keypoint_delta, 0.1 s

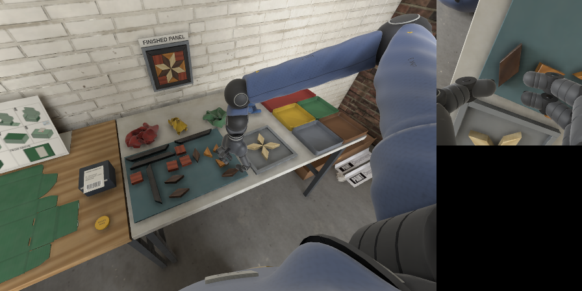R 64 672 488, 0 100 1, -75 0 67, 34, tips 0 -29 158, 15 27 160, -15 28 161. Camera 1541, 0 74 67, 100 0 0

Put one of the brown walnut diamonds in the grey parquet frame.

R487515485496500500505501497t500500500i500500500m500500500
